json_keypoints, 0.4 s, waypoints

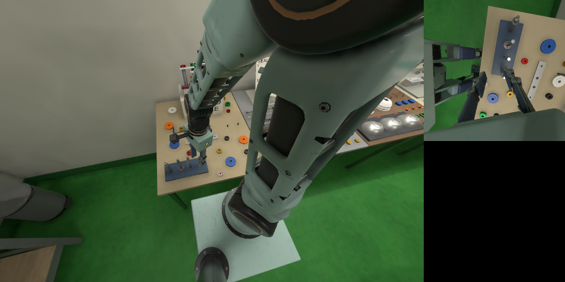R 273 115 159, -6 10 -99, 91 42 -1, 46. Base. Camera -11 119 704, 54 -13 -83, -23 -97 0
{"arm": {"points": [279.4, 103.2, 278.3, 243.0, 101.4, 159.3, 302.6, 129.4, 158.9]}, "base": [0.0, 0.0, 0.000]}

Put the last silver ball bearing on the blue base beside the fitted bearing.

{"arm": {"points": [269.9, 29.0, 232.9, 227.0, 19.8, 116.5, 267.8, 71.5, 116.0]}}
